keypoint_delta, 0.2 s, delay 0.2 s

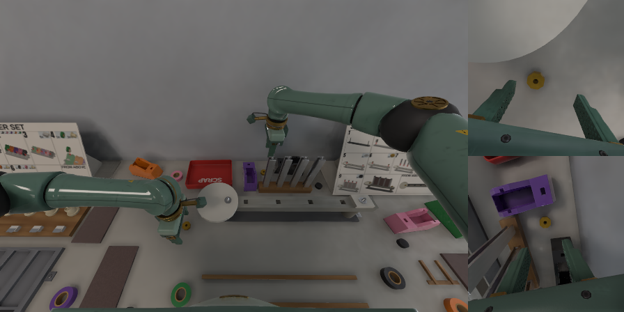R 142 440 443, 0 100 -1, 1 1 100, 46. L -173 538 183, 0 100 -1, -1 -1 -100, 82. Base. Head 0 47. Camera 596, 0 73 68, 100 0 0

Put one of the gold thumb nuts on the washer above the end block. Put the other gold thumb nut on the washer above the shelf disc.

R499503500496500500504501499 L500512501502499499499499499 B500500500
